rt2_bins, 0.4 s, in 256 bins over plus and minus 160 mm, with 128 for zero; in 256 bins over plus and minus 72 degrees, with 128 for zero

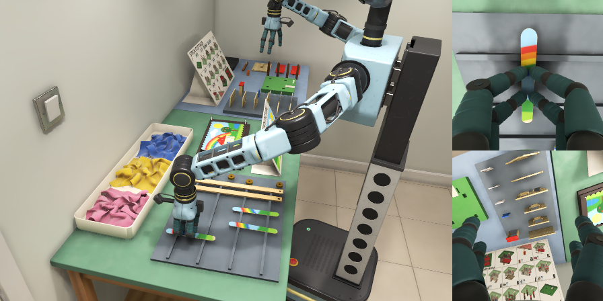R 496 -251 321, 0 0 -100, 0 100 0, 112, tips 19 -66 131, 19 66 131, -19 66 131, -19 -66 131. L 356 654 34, 0 0 -100, 31 -95 0, 2, tips 19 10 129, 19 -8 129, -19 -8 130, -19 9 130. Base. Camera -69 1231 798, 39 -74 -56, -88 -48 2

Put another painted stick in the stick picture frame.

0 128 128 128 128 128 128 0 128 128 128 128 128 128 128 128 128 128 128 128 136 106 147 128 128 128 255 128 125 127 128 132 126 128 132 126 128 123 125 128 128 128
